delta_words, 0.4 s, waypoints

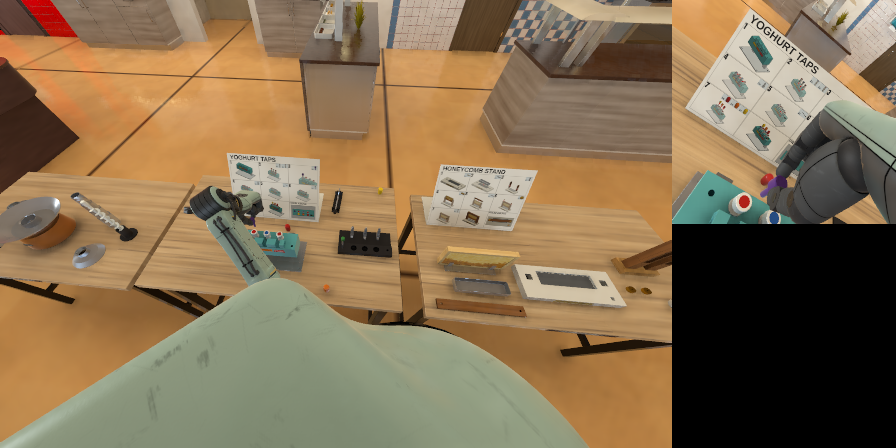R -308 655 482, 1 100 0, 15 0 99, 3, tips 19 42 148, 21 73 149, 8 54 76, -14 51 67. Base. Head 53 55. Camera 902, 0 82 57, 100 0 0

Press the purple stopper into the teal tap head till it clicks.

R left 52 down 37 near 2 tipaway 0 close 2t502512496i502489497m500499501r500499501 B500500500 E499500
